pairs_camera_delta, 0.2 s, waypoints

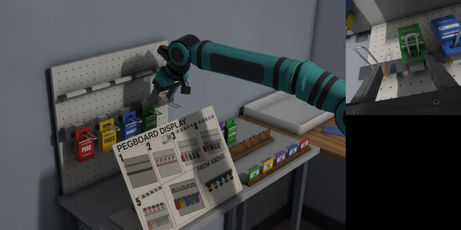R -41 -57 1579, -36 63 69, -72 27 -63, 72. Camera 1672, 0 -92 -40

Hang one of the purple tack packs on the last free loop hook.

position x=+103 y=-8 z=+36 rotation rx=+0.0 ry=-0.3 rz=-0.1
